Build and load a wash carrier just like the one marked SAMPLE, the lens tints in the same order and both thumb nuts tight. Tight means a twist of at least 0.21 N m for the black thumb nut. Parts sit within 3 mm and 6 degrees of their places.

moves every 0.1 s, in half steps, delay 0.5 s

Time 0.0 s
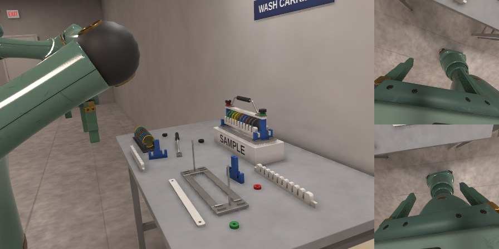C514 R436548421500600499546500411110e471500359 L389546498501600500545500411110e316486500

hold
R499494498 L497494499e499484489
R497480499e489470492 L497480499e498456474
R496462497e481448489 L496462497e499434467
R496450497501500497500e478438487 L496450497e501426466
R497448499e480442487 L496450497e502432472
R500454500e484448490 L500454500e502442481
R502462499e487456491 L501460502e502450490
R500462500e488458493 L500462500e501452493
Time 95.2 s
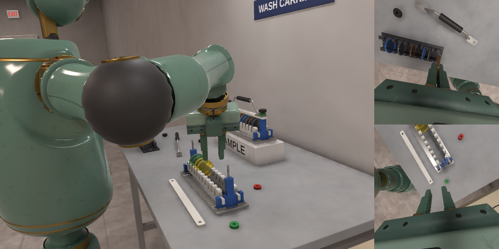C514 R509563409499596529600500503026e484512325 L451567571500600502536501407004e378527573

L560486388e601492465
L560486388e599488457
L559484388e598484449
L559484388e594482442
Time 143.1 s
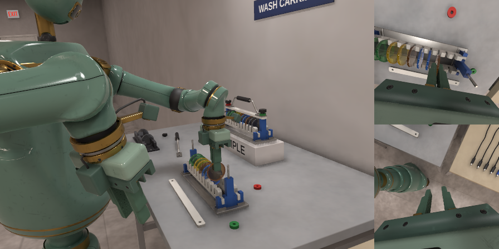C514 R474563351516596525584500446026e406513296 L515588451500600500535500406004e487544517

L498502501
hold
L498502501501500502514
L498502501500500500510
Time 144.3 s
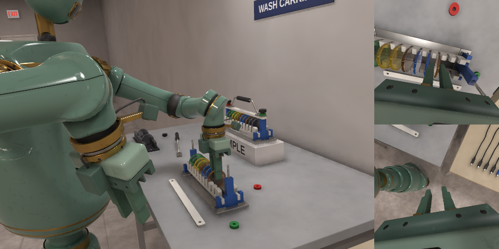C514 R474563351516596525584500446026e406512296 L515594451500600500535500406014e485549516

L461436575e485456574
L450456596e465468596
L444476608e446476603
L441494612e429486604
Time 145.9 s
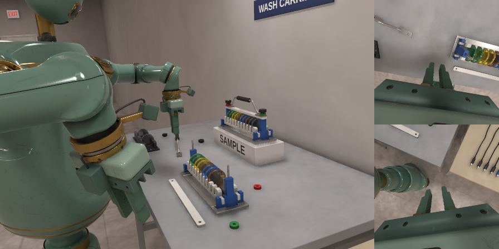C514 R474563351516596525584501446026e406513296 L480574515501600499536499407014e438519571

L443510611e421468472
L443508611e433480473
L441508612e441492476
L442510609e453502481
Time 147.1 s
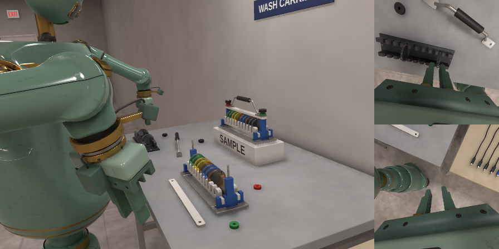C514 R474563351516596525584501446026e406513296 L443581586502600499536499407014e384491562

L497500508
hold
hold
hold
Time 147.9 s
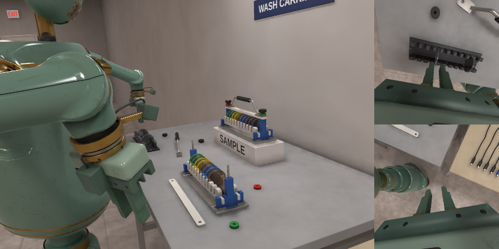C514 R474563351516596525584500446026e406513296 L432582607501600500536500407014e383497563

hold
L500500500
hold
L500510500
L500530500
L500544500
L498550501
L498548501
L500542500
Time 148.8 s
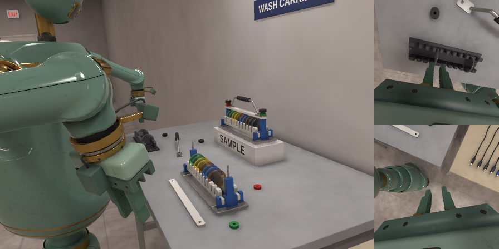C514 R474563351516596525584500446026e406513296 L432582607501600500536500407014e383497563

L500530500
hold
hold
hold
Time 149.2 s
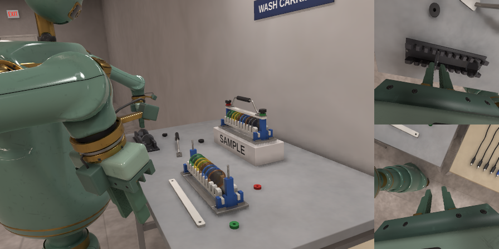C514 R474563351516596525584500446026e406513296 L432591607501600500536500407014e385500565

L499500498500500500486
hold
hold
L500500500
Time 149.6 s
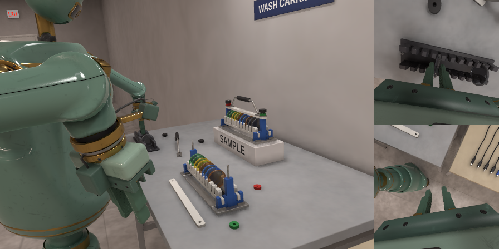C514 R474563351516596525584500446026e406513296 L433597607501600500536500407014e387503566

L500490500e491500495
L500472500e488494493
L500452500
L498440501
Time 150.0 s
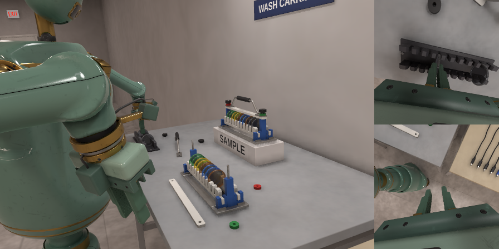C514 R474563351516596525584500446026e406513296 L432597607501600500536500407004e387503566

L500440500
L500450500
L500468500
hold
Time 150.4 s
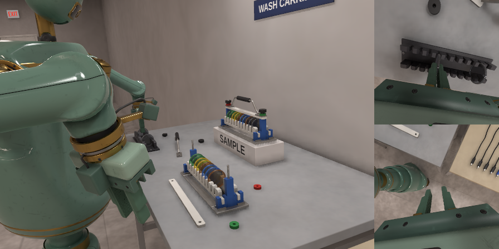C514 R474563351516596525584500446026e406513296 L433595607501600500536500407004e386503565

hold
hold
hold
hold
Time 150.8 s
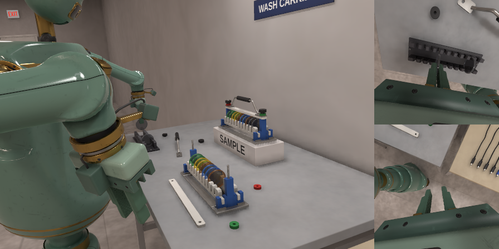C514 R474563351516596525584500446026e406513296 L432583607501600500536500407004e383497563

L497500499
hold
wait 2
L510496479500510500500
L523492455500522500500
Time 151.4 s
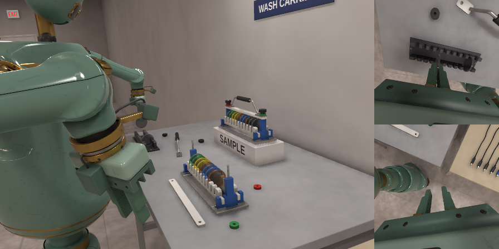C514 R474563351516596525584500446026e406513296 L432581607501600500536500407004e383496563

L535486431500536500500e489492492
L547482410500546500500e490494494
L553482396500554500500e499494498
L555482390500558500500e508492503
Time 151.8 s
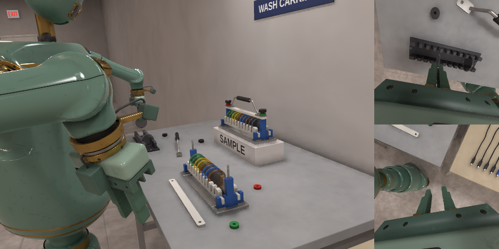C514 R474563351516596525584500446026e406513296 L432581606501600500535500406004e383496563

L557480389498558501500e515496508
L559480388498558501500e528500515
L557480389498558501500e539504521
L557480389497558499500e550510524
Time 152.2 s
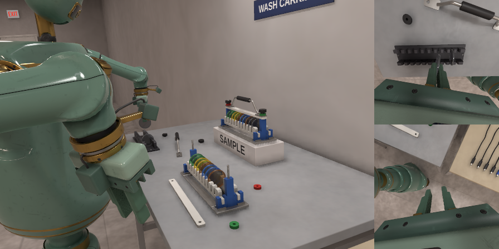C514 R474563351516596525584500446026e406513296 L441578590501600501507501400004e381494561

L558482387497558499500e568518529
L558482387498558501500e583524532
L557482389500558500500e598534532
L557482389500558500500e613548529
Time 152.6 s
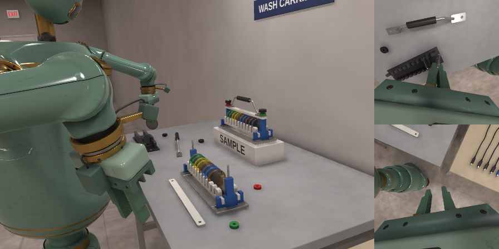C514 R474563351516596525584500446026e406513296 L453574567501600501465502406004e384493563

L558480391498558501500
L557480389498558501500
L557482389499556498500
L559482388499556498500
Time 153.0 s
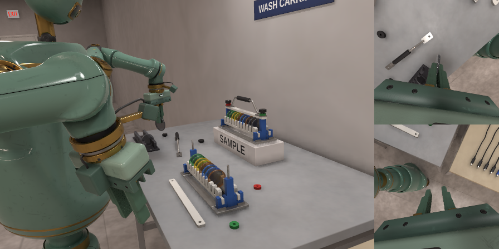C514 R474563351516596525584500446026e406513296 L466570543501600501429501430004e398496569

L559480388500558500500
L559480388500558500500
L556480388500558500500
L556480388499558498500
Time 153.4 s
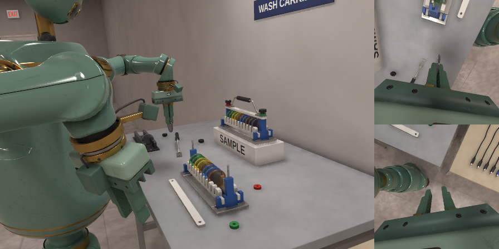C514 R474563351516596525584500446026e406512296 L478566519500600501406501466004e425509573

L556482388499558498500
L555484390500558500500e588492398
L557490389498558501500e575486398
L557502389497558499500e560500396
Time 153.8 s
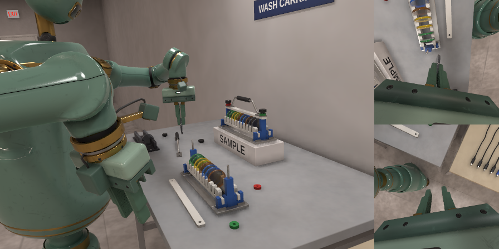C514 R474563351516596525584500446026e406512296 L490562496500600501400500508004e458524562

L554526393497558499500
L549550404498556496500e527550402
L538576428496554497500e505572424
L525590452497550499500e486590444
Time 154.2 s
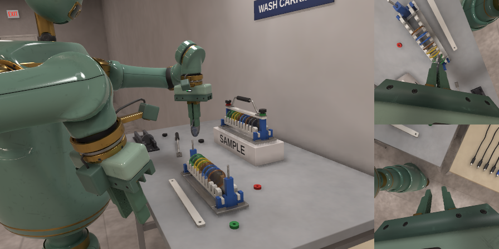C514 R474563351516596525584500446026e406512296 L503558472500600501413499550004e481525540

L511580477497540499500
L504560494499528498500
L501534502499514498500
hold
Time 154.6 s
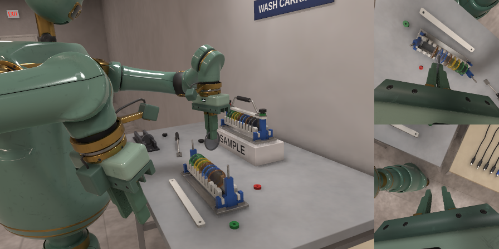C514 R474563351516596525584500446026e406513296 L514565450500600501441499581004e492529517

hold
hold
hold
L501514502
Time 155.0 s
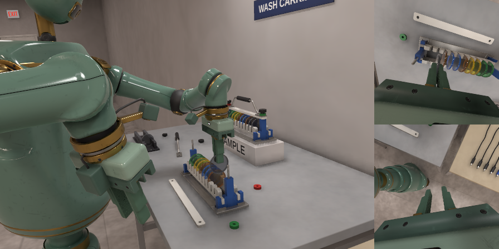C514 R474563351516596525584500446026e406512296 L516580445500600500465500594004e489545509

L501530502499500503500
L501534502
L500532500
L500530500
L500528500e486530494
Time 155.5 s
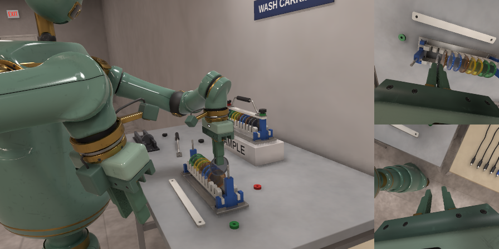C514 R474563351516596525584500446026e406512296 L516581446500600500465500594004e488546509

L500526500
L498526501
L498514501
hold
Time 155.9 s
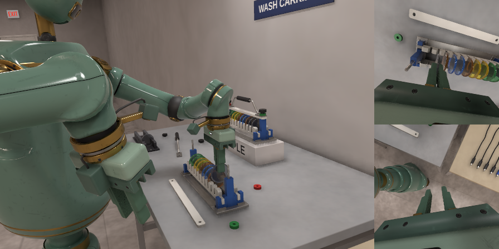C514 R474563351516596525584500446026e406512296 L517587446499600499465500594004e486551508

hold
L501502502500500500500
L501504502500500500514
L501504502500500500510
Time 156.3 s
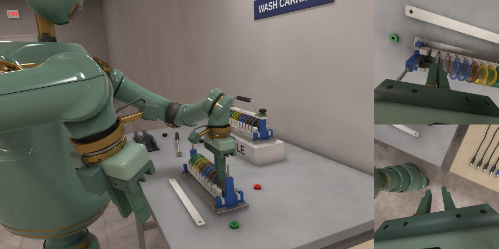C514 R474563351516596525584500446026e406513296 L517593446499600500465500594004e483556507

L500500500
hold
L500494500
L500478500
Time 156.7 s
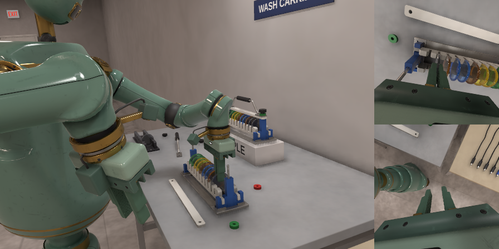C514 R474563351516596525584500446026e406513296 L517594446499600500465500594006e483557507

L498458501
L498454505
L499460516
L499472543
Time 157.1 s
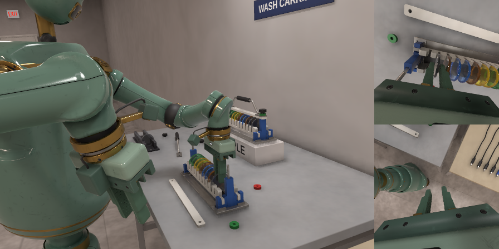C514 R474563351516596525584500446026e406513296 L517594446499600500465500594014e483557507

L498486572e485494561
L492496597e471502581
L489498613e459500594
L486500621e450498598
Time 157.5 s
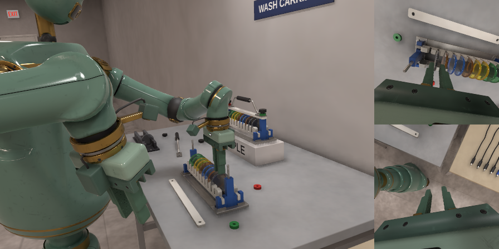C514 R474563351516596525584500446026e406513296 L517586447499600499465500594014e485552509

L480500622e441496596
L474500622e433492594
L469500622502498499500e426488590
L464500621e418484587
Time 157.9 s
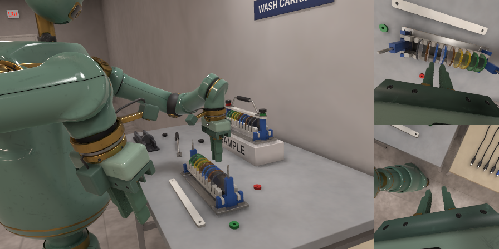C514 R474563351516596525584501446026e406513296 L516583460499600499465501594014e483549521

L458500619e411476582
L453500617
L448502615
L445500605
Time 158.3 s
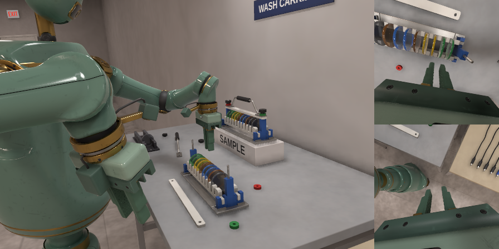C514 R474563351516596525584501446026e406512296 L511583489500600499465501594014e470549542

L445500596
L444500586501500502500
L445498579e454288516
L447496573e462324492
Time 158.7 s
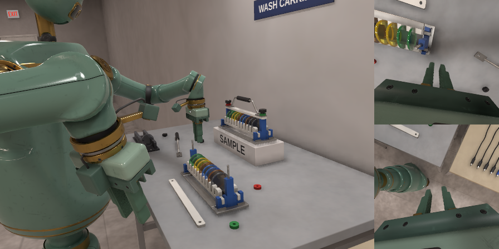C514 R474563351516596525584501446026e406513296 L503583511501600499464501593014e451544559

L437496585e445370483
L423498592e437400477
L416498595
L413498590
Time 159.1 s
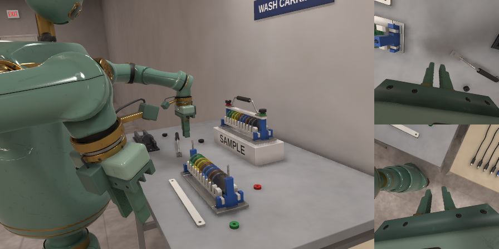C514 R474563351516596525584500446026e406513296 L490583533500600500465500594014e432518572

L411498586500500500500
L409498583
L414498574500500500500
L420498564
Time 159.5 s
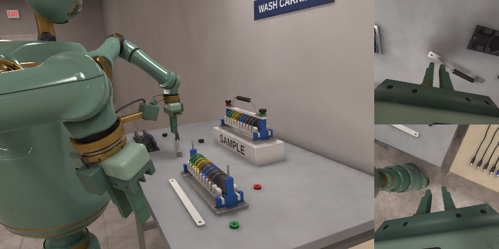C514 R474563351516596525584501446026e406512296 L476583552501600500464500593014e422487569

L434500551
L448500539
L470500521
L488498508
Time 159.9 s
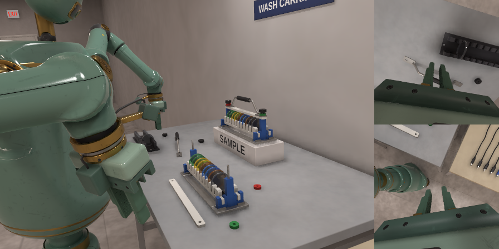C514 R474563351516596525584501446026e406512296 L457583570501600500464501593014e408477564

hold
L500500500
L500502500
L500518500
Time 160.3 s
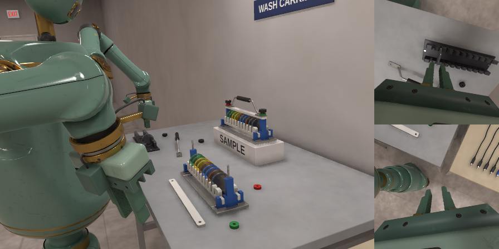C514 R474563351516596525584500446026e406512296 L444583580502600500464501593014e398475561

L500536500501500502500
L500546500
L502548499
L499544498
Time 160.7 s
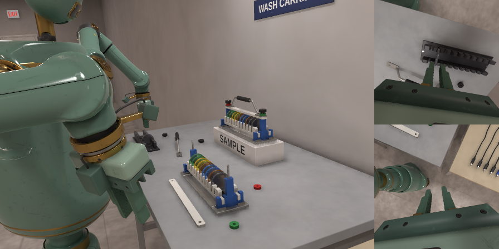C514 R474563351516596525584500446026e406512296 L443583580501600500464500593014e397475560

L499536498
L500522500
L500506500
hold
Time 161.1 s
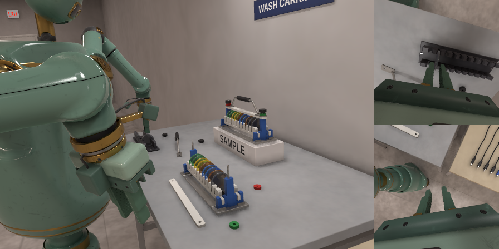C514 R474563351516596525584500446026e406512296 L443591580500600500464500593014e400479563

L498498501501500502486
L500500500
hold
hold
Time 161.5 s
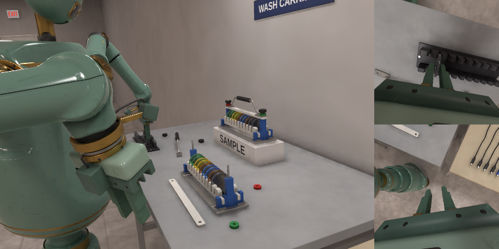C514 R474563351516596525584500446026e406512296 L443597580500600500464500593014e404483566

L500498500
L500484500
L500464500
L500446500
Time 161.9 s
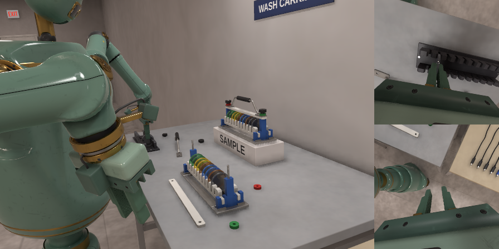C514 R474563351516596525584500446026e406512296 L443597580499600501464499593004e404483566

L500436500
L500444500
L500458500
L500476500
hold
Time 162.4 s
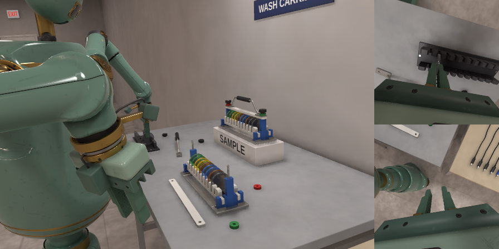C514 R474563351516596525584500446026e406512296 L443593580500600501464499593004e403481565

hold
hold
Le487510500
Le468526503
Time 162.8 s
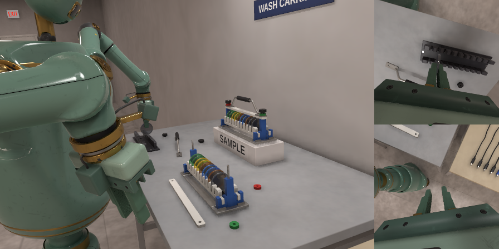C514 R474563351516596525584500446026e406512296 L443582580500600501464499593004e398475560

Le456540506
L501498502502500499500e456546506
Le458550505
Le460552504
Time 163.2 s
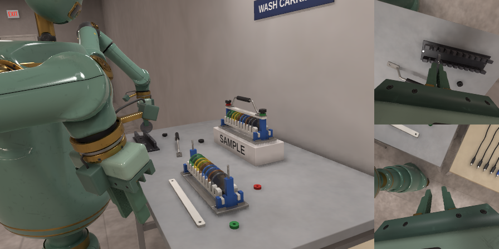C514 R474563351516596525584500446026e406512296 L443581580500600501464499593004e397474560

Le466552503
L500500500e468558503
Le471560501
L501498502e473562500
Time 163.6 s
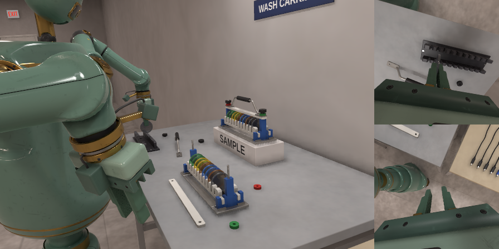C514 R474563351516596525584500446026e406513296 L443581580500600501464499593004e389482561

L502496499e479558499
L510484488e491528500
L521472474e506498504
L542468450e527484514
